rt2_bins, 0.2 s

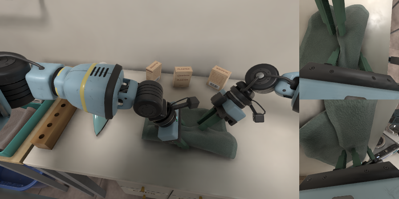R 481 -121 864, -27 57 -78, -95 0 32, 17. L 437 -68 843, 2 -56 -83, -100 0 -2, 52. Base. Head 9 49. Camera 201 12 1280, 65 10 -75, 15 -99 0

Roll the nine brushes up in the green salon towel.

0 131 127 135 128 123 128 222 128 128 128 128 128 128 129 128 128 128 128 128
